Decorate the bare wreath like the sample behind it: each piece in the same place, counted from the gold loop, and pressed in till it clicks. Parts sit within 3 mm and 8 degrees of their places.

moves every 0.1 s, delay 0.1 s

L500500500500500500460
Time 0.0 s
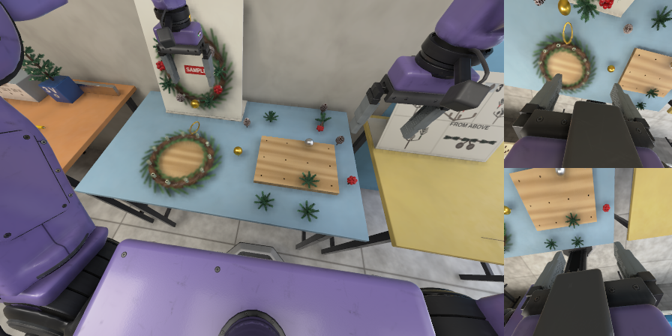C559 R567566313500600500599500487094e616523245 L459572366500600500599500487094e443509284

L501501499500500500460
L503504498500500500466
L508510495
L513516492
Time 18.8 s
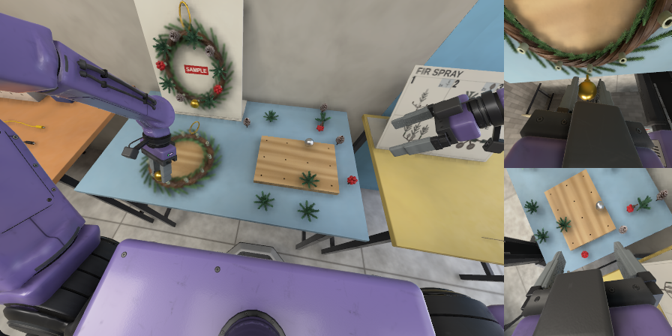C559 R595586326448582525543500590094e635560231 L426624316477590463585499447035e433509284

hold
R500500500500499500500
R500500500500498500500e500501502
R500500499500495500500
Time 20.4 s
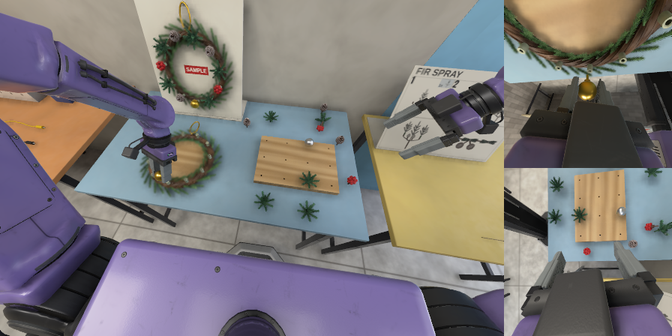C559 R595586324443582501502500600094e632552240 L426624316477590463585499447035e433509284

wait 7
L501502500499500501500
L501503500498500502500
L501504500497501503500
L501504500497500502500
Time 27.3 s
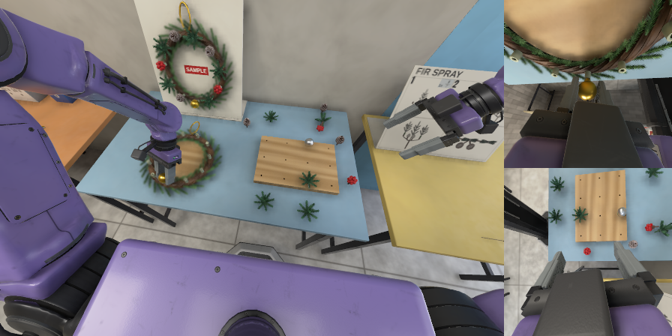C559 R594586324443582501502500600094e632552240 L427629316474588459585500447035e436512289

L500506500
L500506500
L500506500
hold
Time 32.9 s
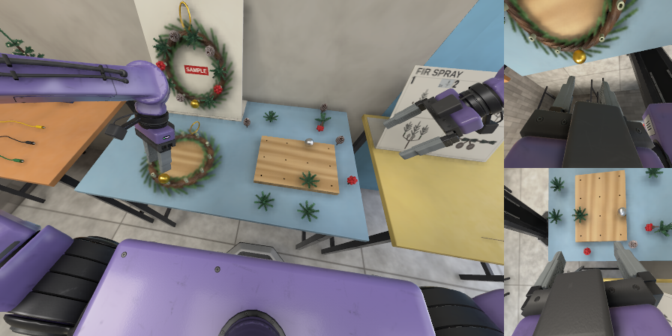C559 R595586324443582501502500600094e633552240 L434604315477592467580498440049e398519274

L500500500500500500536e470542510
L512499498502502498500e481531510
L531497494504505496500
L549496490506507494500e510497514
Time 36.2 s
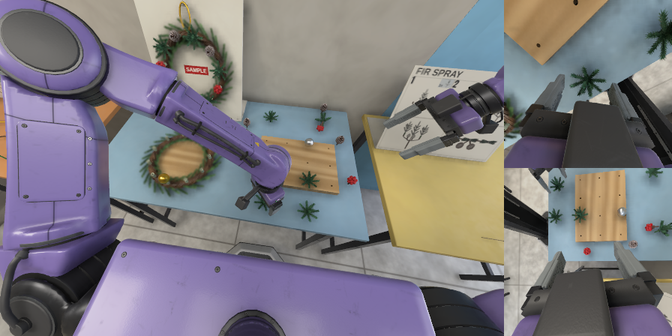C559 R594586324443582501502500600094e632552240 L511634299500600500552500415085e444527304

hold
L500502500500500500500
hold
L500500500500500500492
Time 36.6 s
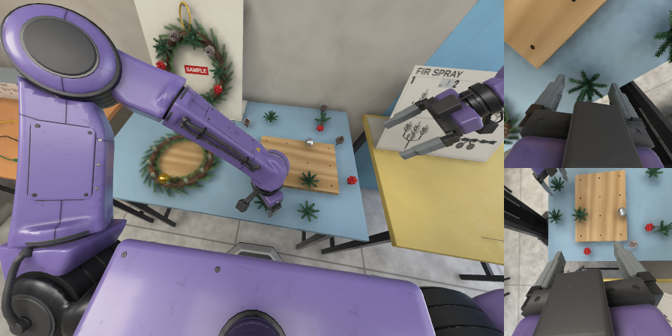C559 R594586324443582501502500600094e632552240 L511637299500600500552500415085e447529305

hold
L499500500500500500492
L499500500500500500492
L500500500500500500492
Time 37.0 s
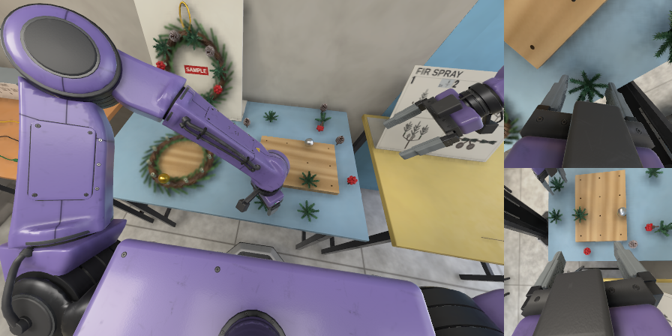C559 R594586324443582501502500600094e632552240 L511637299500600500552500415072e447529305

L500500500
L500500500500500500492
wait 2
L500496500
L500491500
L499481500e489494497
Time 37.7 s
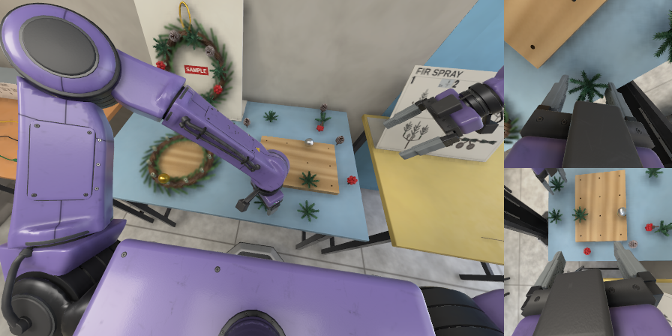C559 R594586324443582501502500600094e632552240 L511636299500600500552500415071e446529305

L499472501
L497460501
L493452502
L480456505e461487485
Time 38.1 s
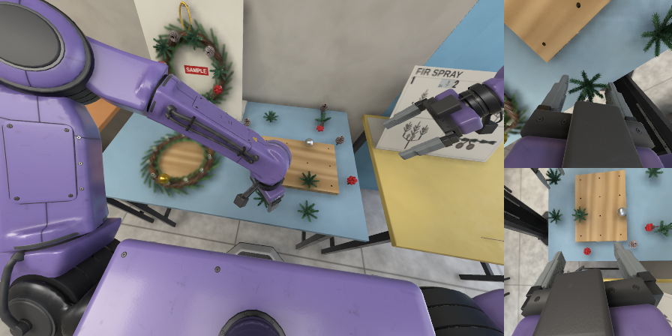C559 R594586324443582501502500600094e632552240 L511626299500600500552500415071e442526303

L465466509
L452480513
L445491516e441506488
L443497517
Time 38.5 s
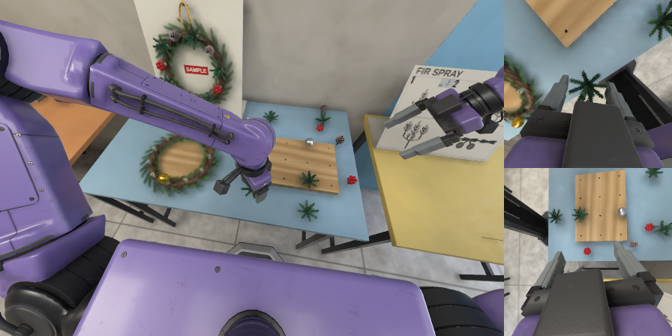C559 R594586324442582501502500600094e632552240 L499615302501600500552500415071e427522298

L442499517
L442500517e442519479
L442501516
L443501516
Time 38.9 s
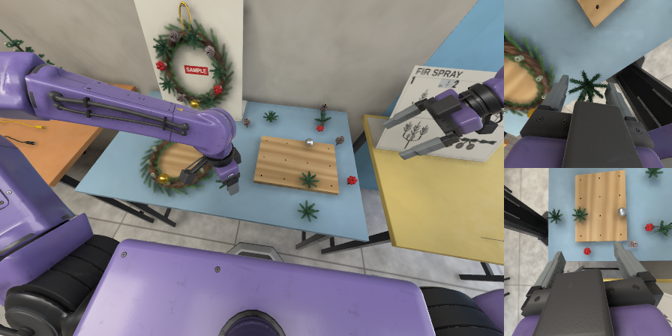C559 R594586324442582501502500600094e632552240 L480615308501600500552500415071e407526292

L443501516e449529471
L442500516
L441501516
L442505516
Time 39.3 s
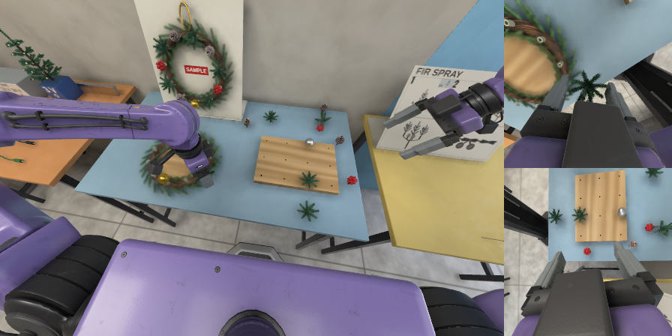C559 R594586324442582501502500600094e632552240 L461615313501600500552500415071e388536283

L445510515e465548470
L458519511
L472526507
L485525503
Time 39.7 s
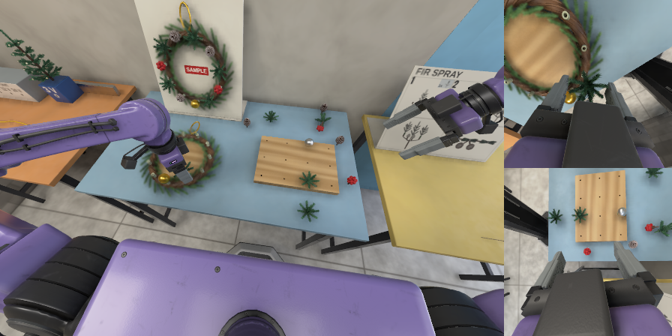C559 R595586324443582501502500600094e633552240 L445618318501600500552500415071e376551272

L494519501
L498511500
hold
hold
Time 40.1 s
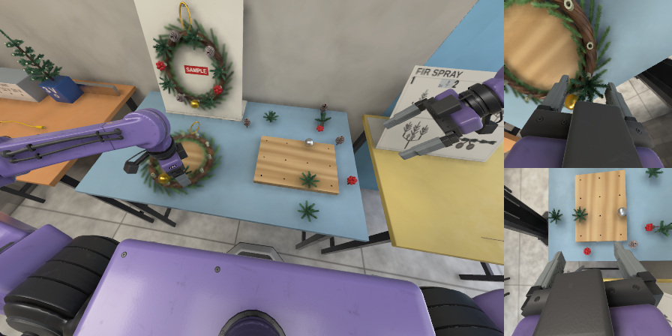C559 R594586324443582501502500600094e632552240 L442625318500600500552500415071e374556271

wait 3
L500501499
L500502499
L499503499
L499504499
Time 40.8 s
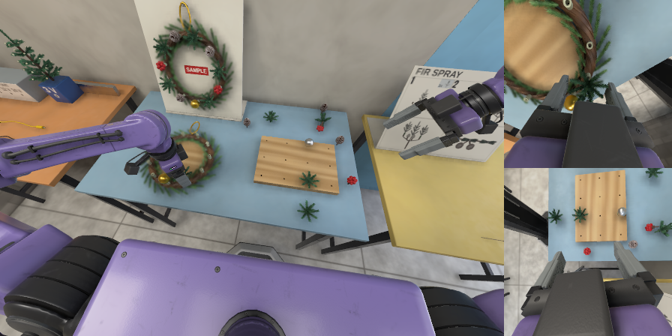C559 R594586324443582501502500600094e633552240 L442625318500600500552500415071e374556271

L500504499
L500505499
L500505500
L500505500
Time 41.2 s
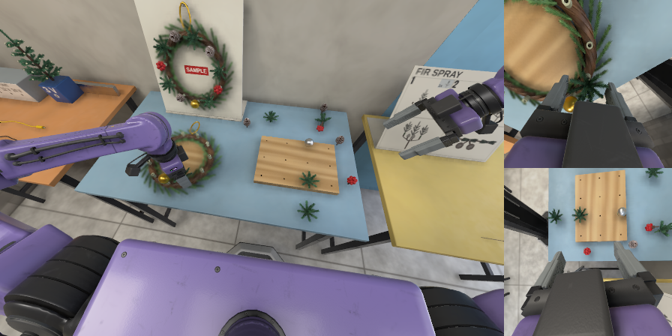C559 R594586324443582501502500600094e632552240 L442627318500600500552500415071e374557271

L500505500
L500505500
L500505500
L500505500
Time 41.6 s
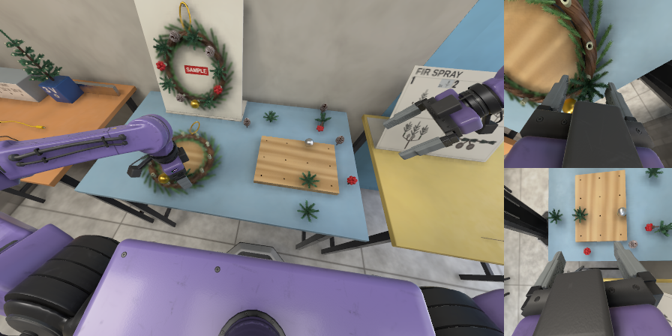C559 R594586324443582501502500600094e632552240 L442628318500600500552500415071e374557272

hold
hold
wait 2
L501501499
L500503499
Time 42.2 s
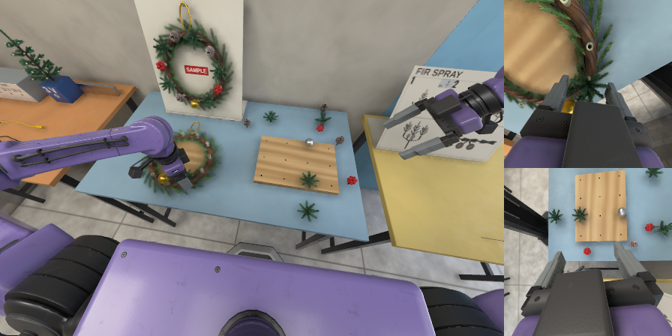C559 R594586324443582501502500600094e632552240 L442630318500600500552500415071e374557272

L500505500
L500506500
L500507500
L500506500
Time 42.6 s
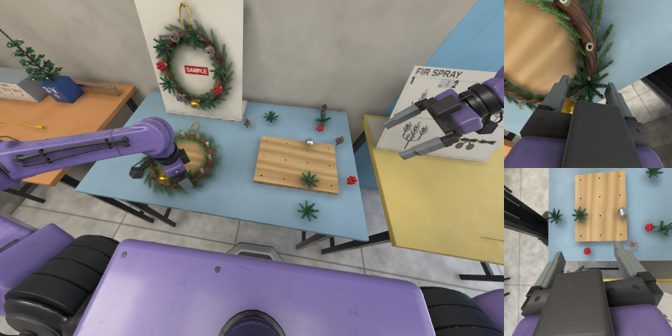C559 R594586324443582501502500600094e632552241 L442630318500600500552500415071e374557273

hold
L500505500
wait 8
L500501500
hold
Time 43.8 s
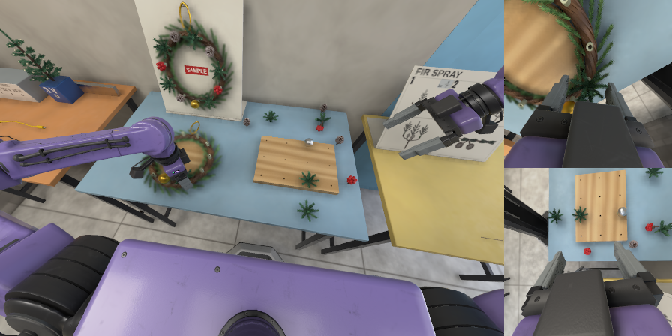C559 R594586324443582501502500600094e632552241 L442630318500600501552500415071e374557273

hold
L500500499
hold
hold
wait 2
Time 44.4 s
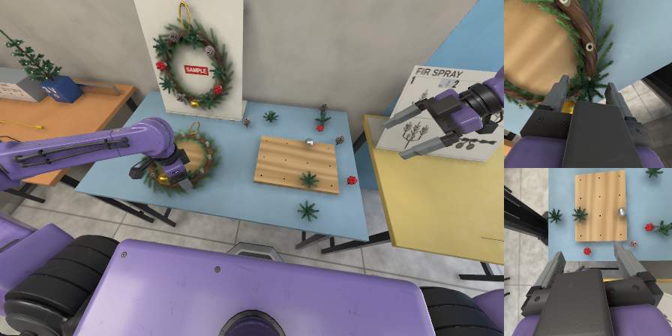C559 R594586324443582501502500600094e632552240 L442630318500600500552500415071e374557272

hold
L500499500
L500498500
hold
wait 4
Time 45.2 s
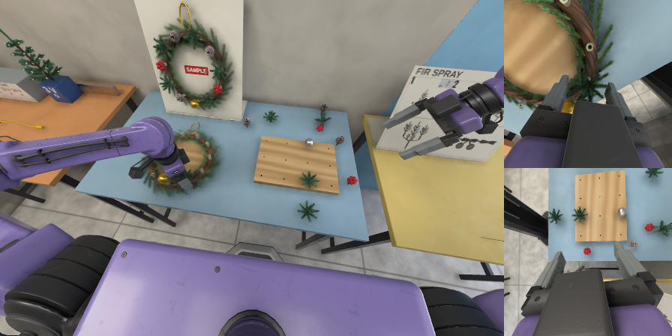C559 R594586324443582501502500600094e632552240 L442630318500600500552500415071e374557272

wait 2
L500500500500500500514
L500500500500500500513
hold
L500500500
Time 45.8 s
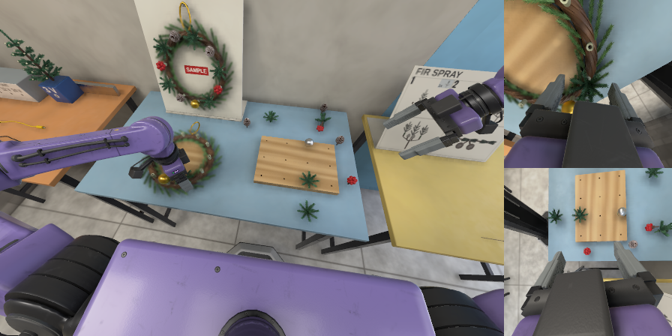C559 R594586324443582501502500600094e632552240 L442630318500600500552500415084e374557272

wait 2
L500496500
L500491500
L500481500
L501471500
L503458499e499496496
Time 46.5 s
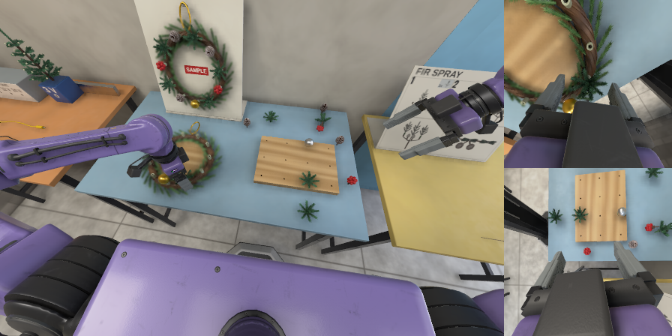C559 R594586324443582501502500600094e633552240 L442627318500600500552500415084e374556271

L508449498e502493500
L519449495500501500500
L532455491500502500500
L544469488500503501500e527453522
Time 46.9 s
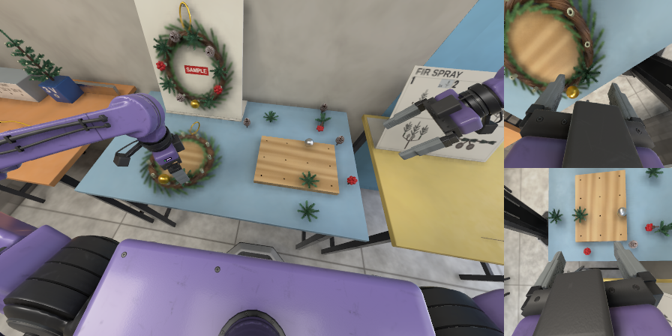C559 R595586324443582501502500600094e633552240 L445612317501600500552500415084e375554271

L553483486499503500500
L557494486499503500500
L559499486
L561501485500503499500e550465532
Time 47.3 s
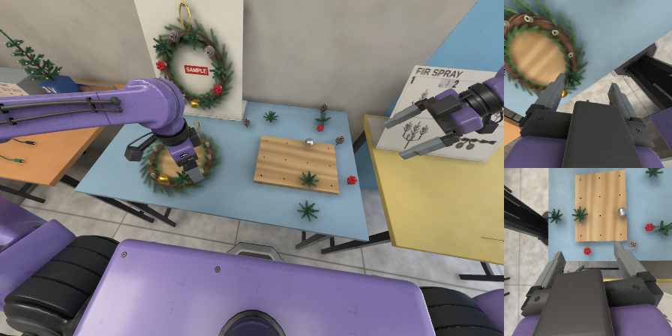C559 R594586324443582501502500600094e632552241 L460604313499600500549501413084e385538279

L562501484500503499500
L562501483500503499500
L562501483499503499500
L561500483
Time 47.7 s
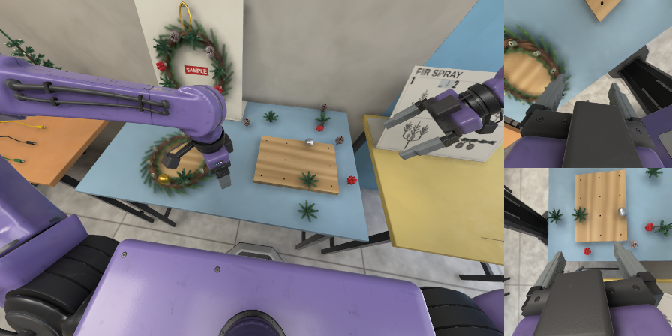C559 R594586324443582501502500600094e632552240 L480604309499600500547501412084e403526289

L561499483499503498500
L561499484500503498500
L561499484500503499500e558493510
L561499484500503499500
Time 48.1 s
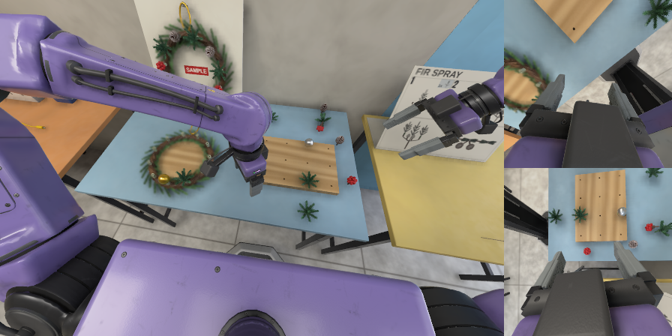C559 R594586324443582501502500600094e632552240 L500604303499600500544500410084e423519294

L561500484500503499500
L560500484500503499500e556502503
L559500484500503499500
L559500484
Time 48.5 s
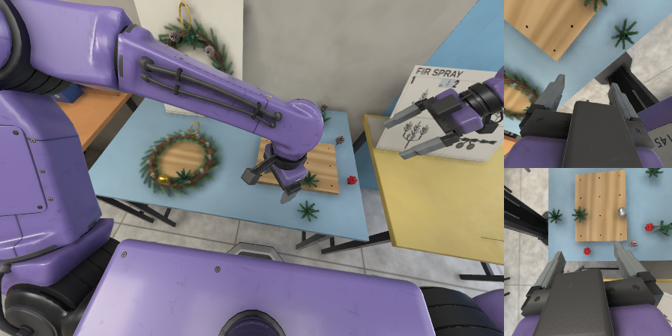C559 R594586324443582501502500600094e632552240 L520603298498600500541501409084e443518296

L558502484e553510497
L552505486500501499500e546515500
L544507488
L529509492
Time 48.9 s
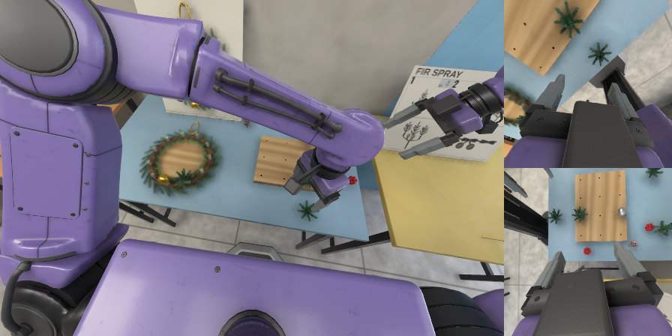C559 R594586324443582501502500600094e632552240 L539604293498600500540501408084e461521295

L517510495
hold
hold
hold
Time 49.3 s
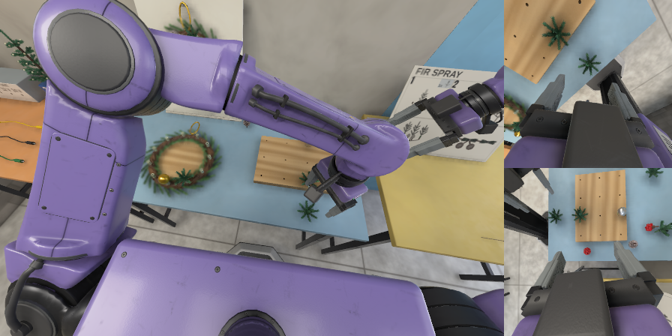C559 R594586324443582501502500600094e632552240 L546607291499600500539501408084e468524295

hold
hold
L500500500
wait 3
L500512500
L500525500500500499500
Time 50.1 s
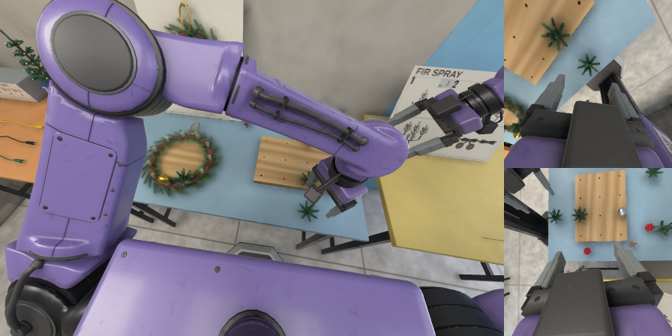C559 R594586324443582501502500600094e632552240 L547607291499600500539500408084e468524295

L501542500e510517510
L501553500
L501558499
L500556499
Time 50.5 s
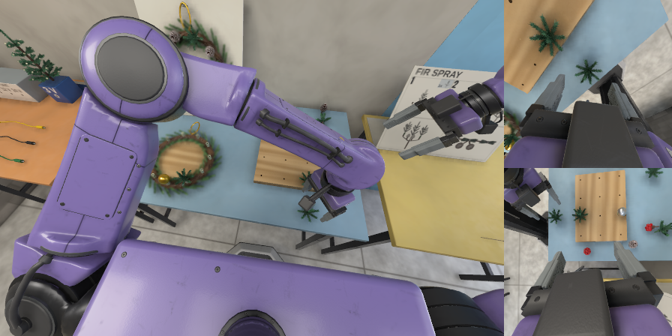C559 R594586324443582501502500600094e632552240 L547621291500600500539500408084e471529297

L500544499
L499530499
L499516500
hold
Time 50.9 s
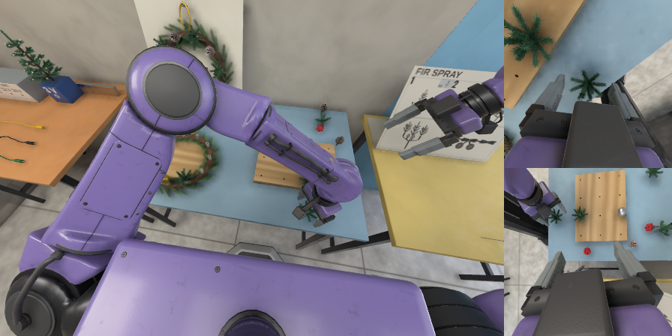C559 R594586324443582501502500600094e632552240 L547635291500600500539500408084e476535298

hold
hold
hold
L500500500500501500492
hold
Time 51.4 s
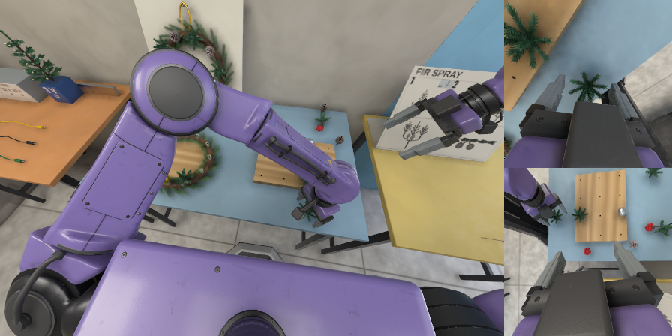C559 R594586324443582501502500600094e632552240 L547636291500600500539500408084e477535298

L500500500499500500492
Le498503503
L500500500500500500492
hold
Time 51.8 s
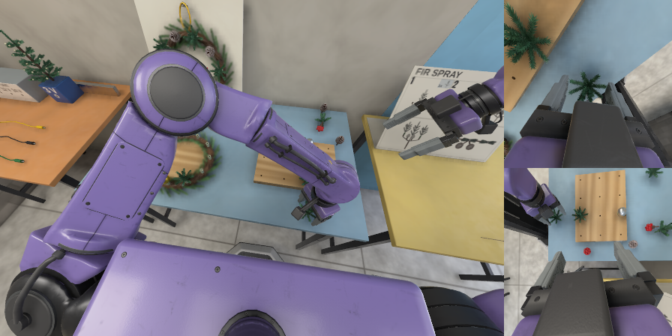C559 R594586324443582501502500600094e632552240 L547636291500600499539500408071e477536299

L499500500500500500492
hold
hold
L500500500
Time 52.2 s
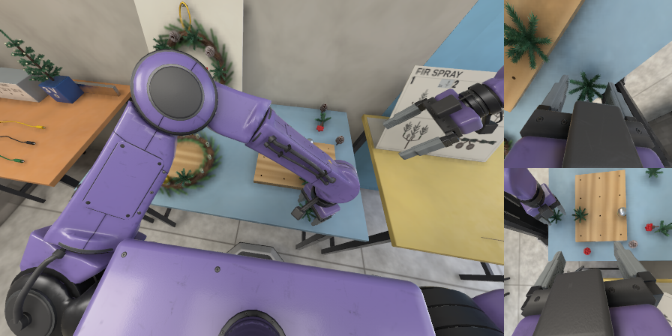C559 R594586324443582501502500600094e632552240 L547636291500600500539500408071e477536299

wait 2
L500496499
L500491500
L499481500
L499471500
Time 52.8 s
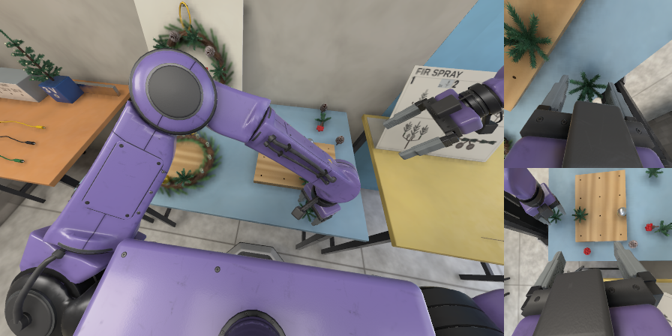C559 R594586324443582501502500600094e632552240 L547635291500600499539499408071e476536299

L499457500e485482496
L497448500500499500500
L488447503500498500500
L475453507500497500500e465477498
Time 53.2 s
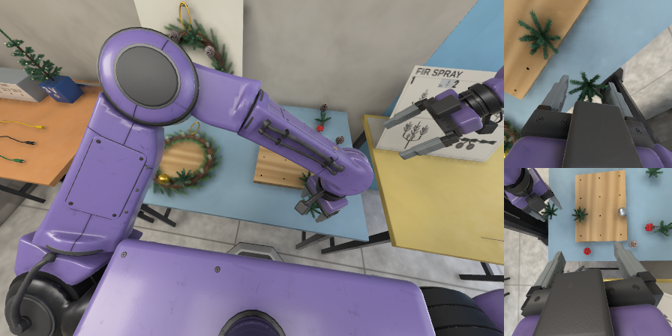C559 R594586324442582501502500600094e632552240 L547623291501600500539499408071e472530298

L460467513500496501500
L449482517500495501500
L442492519499495501500e445489506
L439497519500496501500
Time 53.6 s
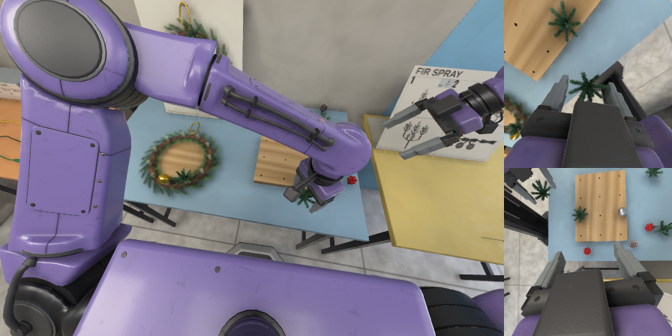C559 R594586324442582501502500600094e632552240 L536610295501600500543500410071e458522297

L438499519500496501500
L438500519500496501500e441498500
L438500519500495501500
L439500519500495501500
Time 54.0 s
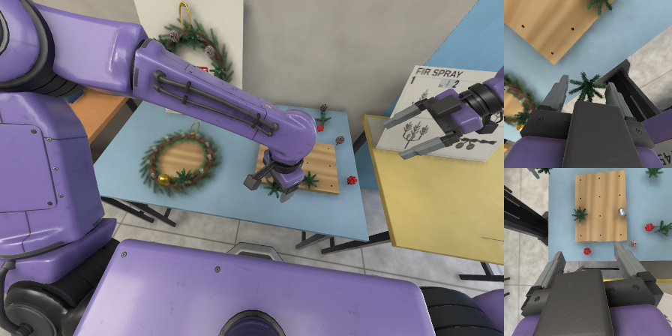C559 R594586324442582501502500600094e632552240 L516609301501600500547500412071e439520298

L439500520500496501500e441508491
L440500522499496501500
L440500521499496501500
L439501520500496501500
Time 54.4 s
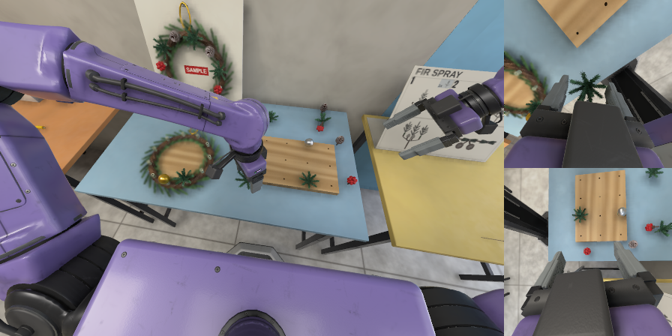C559 R594586324442582501502500600094e632552240 L496609308501600500551499414071e419522296

L439500518500496501500e444519478
L439500518500495501500
L439501518500495501500
L439502518500495501500e452530472
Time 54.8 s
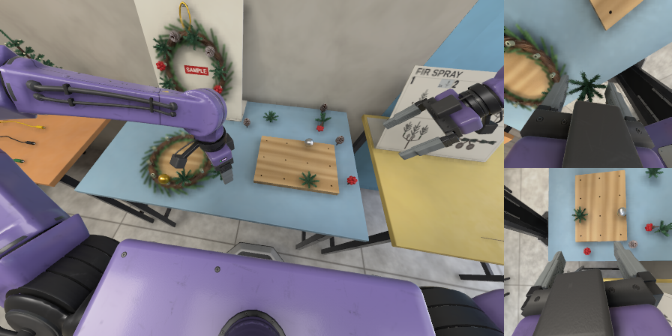C559 R594586324442582501502500600094e632552240 L476609314501600500555499417071e400528288

L439502518500496501500
L439501519500496501500
L439501519500496501500e464540472
L439502519500496501500e467549474
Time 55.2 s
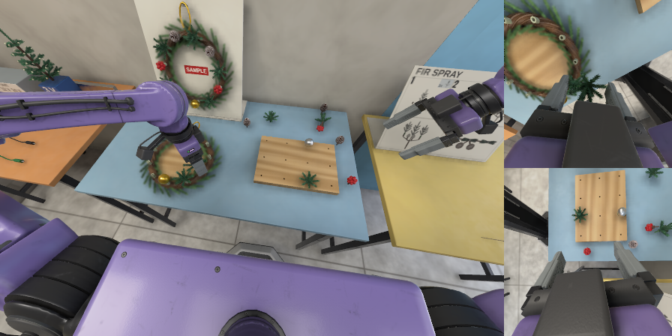C559 R594586324442582501502500600094e633552240 L456609320502600500559499420071e384539278

L439502519500496501500e471555476
L438503519499495502500
L439502519499495502500
L440501519500495502500
